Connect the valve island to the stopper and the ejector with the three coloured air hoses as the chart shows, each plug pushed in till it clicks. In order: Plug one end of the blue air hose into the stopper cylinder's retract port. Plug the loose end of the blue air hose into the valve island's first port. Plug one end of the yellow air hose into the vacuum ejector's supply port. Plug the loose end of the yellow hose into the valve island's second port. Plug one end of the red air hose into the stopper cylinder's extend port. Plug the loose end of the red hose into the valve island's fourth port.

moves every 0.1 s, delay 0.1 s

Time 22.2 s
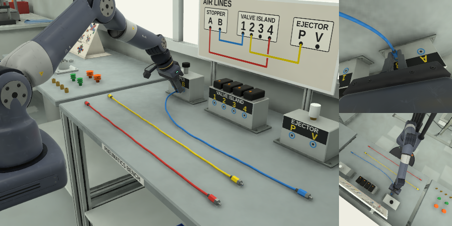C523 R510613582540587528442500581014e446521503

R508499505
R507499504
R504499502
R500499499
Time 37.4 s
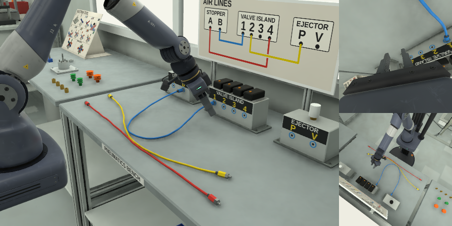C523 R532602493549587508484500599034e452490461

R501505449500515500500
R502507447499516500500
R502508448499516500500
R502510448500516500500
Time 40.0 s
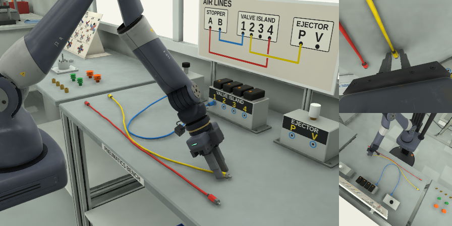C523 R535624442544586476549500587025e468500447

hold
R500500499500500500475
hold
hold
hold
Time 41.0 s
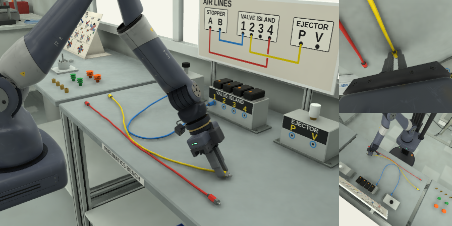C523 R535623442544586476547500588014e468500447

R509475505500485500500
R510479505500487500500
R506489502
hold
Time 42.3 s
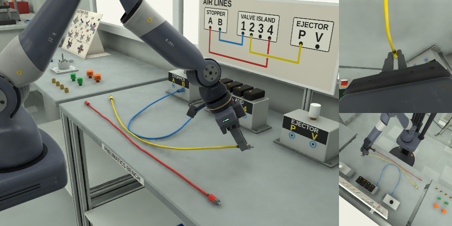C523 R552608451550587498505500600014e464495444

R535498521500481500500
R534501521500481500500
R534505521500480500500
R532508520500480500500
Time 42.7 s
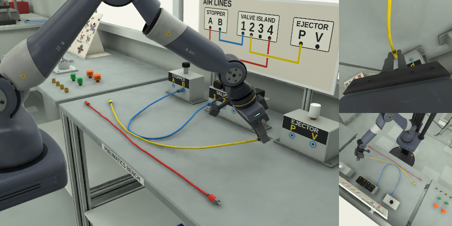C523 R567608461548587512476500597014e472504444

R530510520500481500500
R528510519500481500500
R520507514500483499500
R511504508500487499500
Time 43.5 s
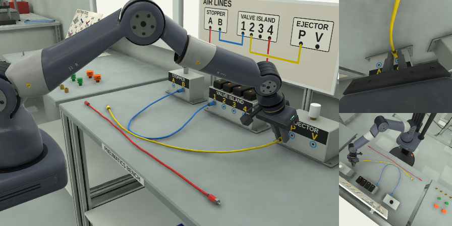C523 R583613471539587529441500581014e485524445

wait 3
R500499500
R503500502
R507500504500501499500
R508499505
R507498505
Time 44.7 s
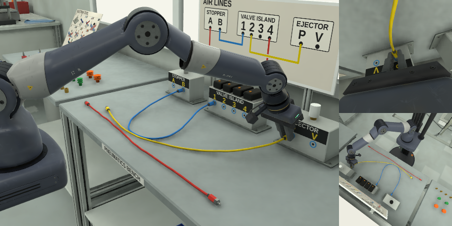C523 R587613474539588528442500581014e487530446

R507500505
R505499504501500499500
R502499502
R499499499
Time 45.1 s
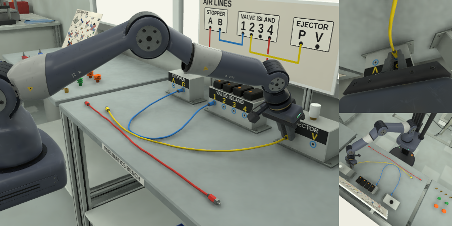C523 R588613475539588528442500581014e487533447

R498499499
hold
hold
hold
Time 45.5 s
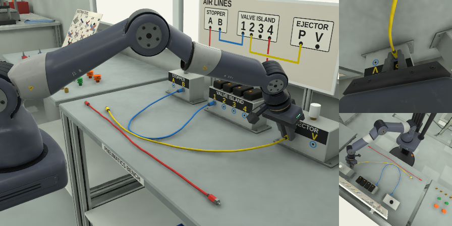C523 R588613475540587529442500581014e487531447

hold
R497498499
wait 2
R497498499500500501515
R497498499500500501510
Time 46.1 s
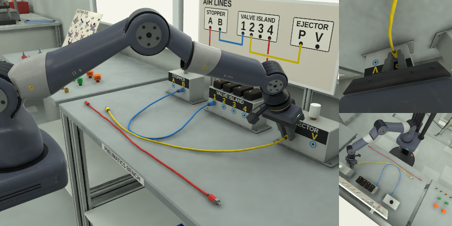C523 R588613475540587529442500581014e487530447

R497498499500499500500
hold
R498498499500500500510
R493490498
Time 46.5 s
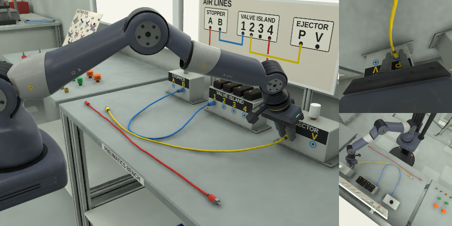C523 R587613475540587529441500581024e487530446

R486481498
R473477503500497500500
R460480510500493500500
R452485517500490500500
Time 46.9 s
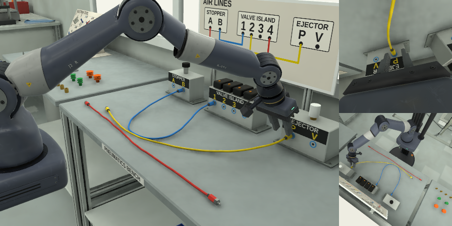C523 R581607475539587530440500580034e482520446

R448490521500488500500
R449494524500488500500
R450496525500488500500
R452497526500487501500
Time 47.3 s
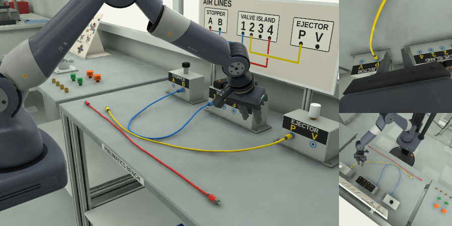C523 R559602483534587536428500569034e471503448

R451498528500487501500
R452499528500488500500
R451499529500488500500
R451500529501488501500
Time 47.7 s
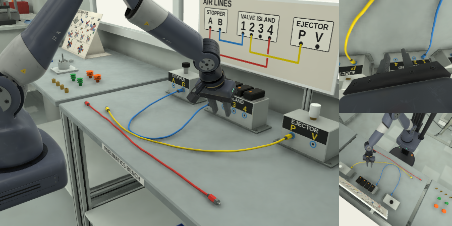C523 R538601495527587541416501554034e461495452

R452501529501488501500
R453501529500487500500
R454502528500487500500
R452503528500488500500
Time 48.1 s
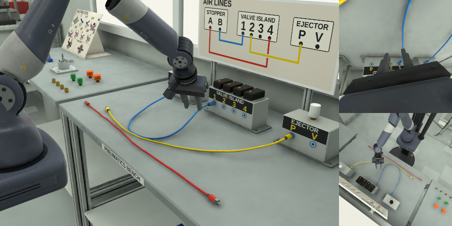C523 R519602507520587545408500540034e453489457

R451503529501488500500
R453503529501488501500
R454503529500488501500
R454503529500488500500
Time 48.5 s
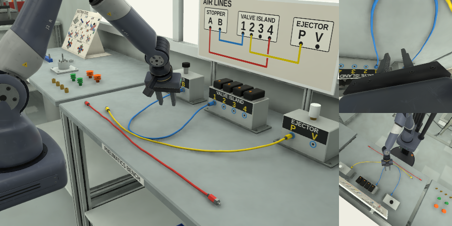C523 R495604521510587549402500520034e445487463

R453504529501488500500
R452505529501488501500
R453506529500488501500
R454507529500488500500
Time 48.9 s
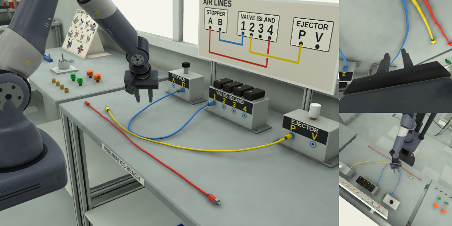C523 R474606534501587550400500502034e439486470

R454507530501488500500
R454508530501487500500
R455509529500487500500
R461509525500488501500
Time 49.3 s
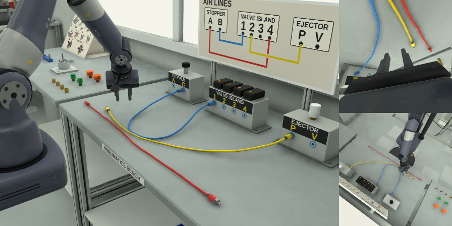C523 R454609548492587549401500483034e432488479

R468509521501489501500
R477510515501490500500
R486509509501491500500
R494505503
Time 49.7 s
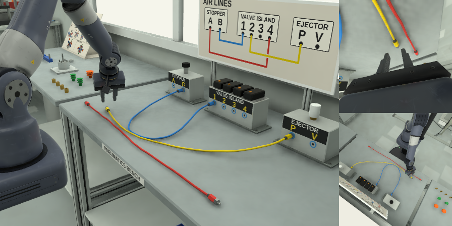C523 R439614557483587547406500466034e428493488

hold
hold
hold
hold
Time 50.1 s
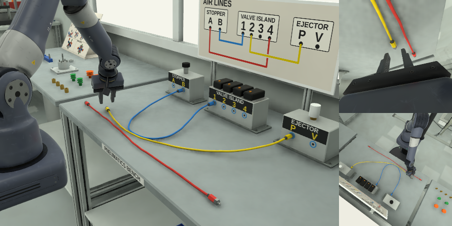C523 R438616558481586547407500462034e428494489

R501499499
R502499499
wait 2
R500506498500499500491
R500513497
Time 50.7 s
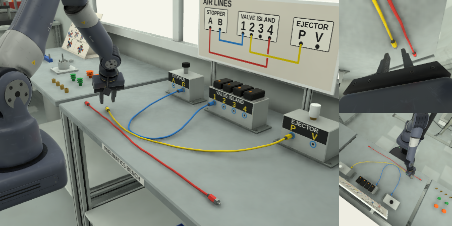C523 R438616558481586547407500462034e429494489

R500516498
R500514498500499500500
R500511499
R500507499
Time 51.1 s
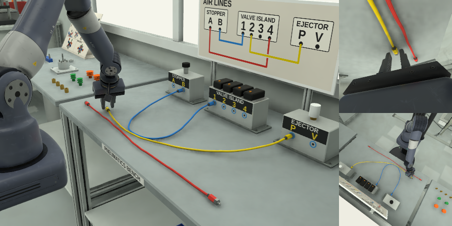C523 R438622558480586546408500461025e431498493

R500503499
hold
hold
R500499499500500500475
hold
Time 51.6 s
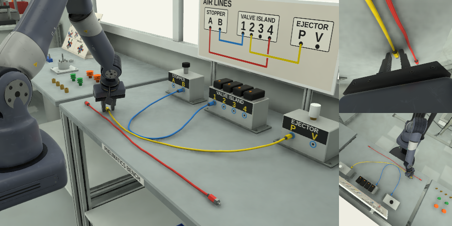C523 R438624558480586546408500461025e431499494

hold
hold
R500498498500501500500
R501491498500504500500
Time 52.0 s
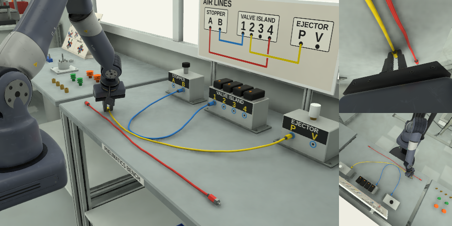C523 R438624558480587546408500461014e431499494

R503482498500507500500
R508476497500512500500
R513475495500515500500
R510484495500510500500
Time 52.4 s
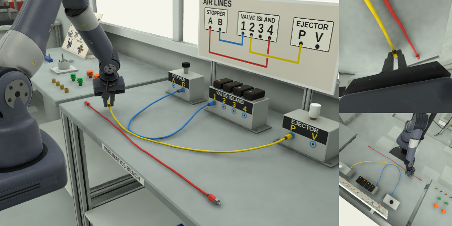C523 R440618557486587548404500471014e429495490

R503494498
hold
hold
hold
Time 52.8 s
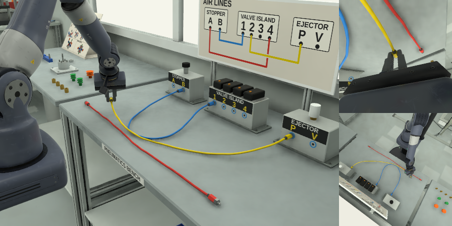C523 R443614556490587549402500480014e428492487

hold
R500500499
hold
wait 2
R510495495500505500500
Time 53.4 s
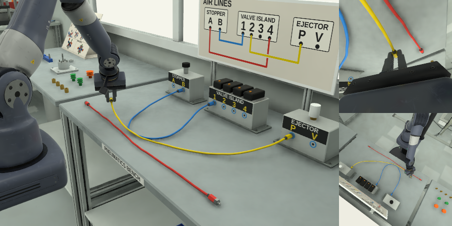C523 R443614557490587549402500480014e428492487

R522491491500509500500
R533488486500511500500
R540486481500514500500
R544487478500515500500
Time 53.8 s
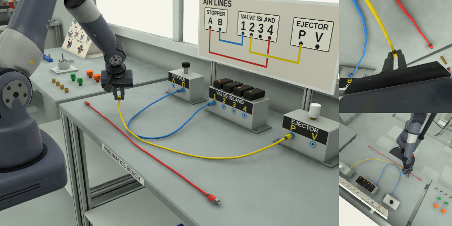C523 R454610552496587550400500494014e430490483

R545490477500514500500
R546491477500514500500
R546492476499515499500
R546495476499515499500
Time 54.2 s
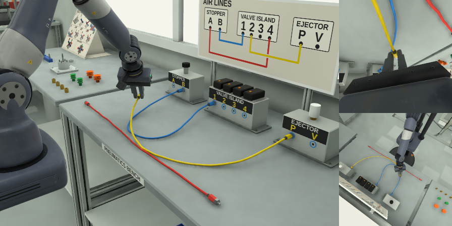C523 R474605543507587549401499516014e436488475

R545497477500514500500
R545498478500514500500
R545500480500514499500
R547501480500515499500
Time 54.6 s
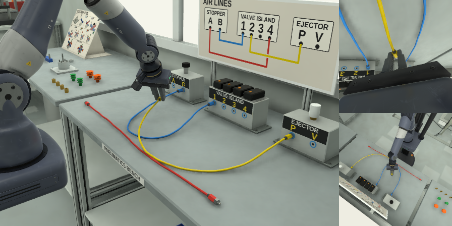C523 R494604533518587546407499537014e442488471

R547502481500515500500
R546504485499514500500
R548507489499514500500
R549509494500515500500
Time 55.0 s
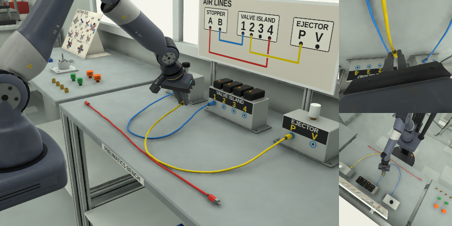C523 R515606527527587541417499556014e450493469

R548510499500515499500
R541510505500514499500
R533510509500514499500
R522507509500512499500
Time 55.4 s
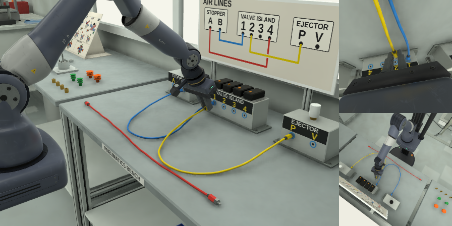C523 R535611527535587534432499573014e460503472

R513504507500510500500
R505501503500506500500
hold
R499499500
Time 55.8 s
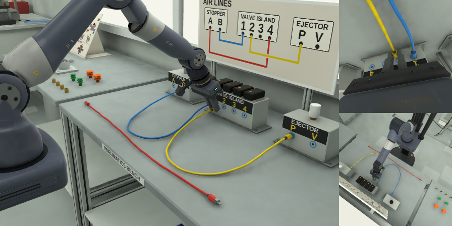C523 R540613530539587529442500581014e463508476

hold
R500499500
R504499502
R508499504
R509499505501500499500
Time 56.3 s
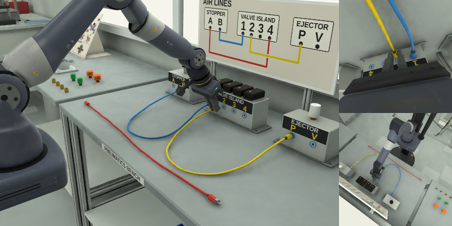C523 R541613530539587529441500581014e463509476

R507500504
R507500504
R507499505
R507499505
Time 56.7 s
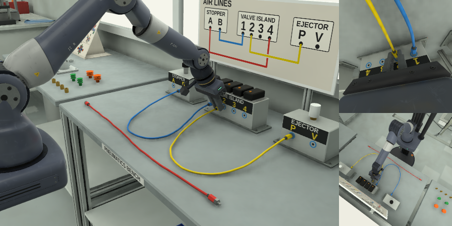C523 R544613533540587529441500581014e465512477

R508499505
R507499505
hold
R502499501
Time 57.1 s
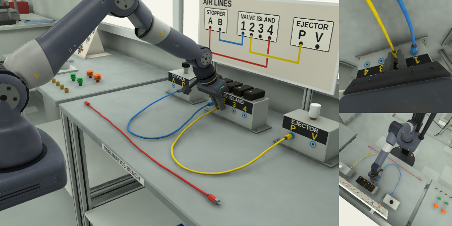C523 R546613534539588529441500581014e466514478

R499499499
R498499498
hold
hold
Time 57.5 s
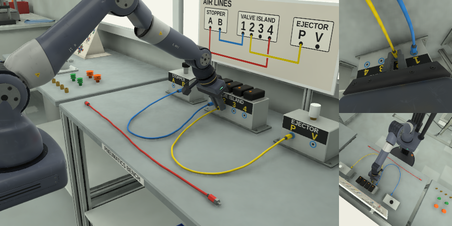C523 R546613534540587529441500581014e466513478

R498499499500500500514
R498499499500500500510
hold
hold
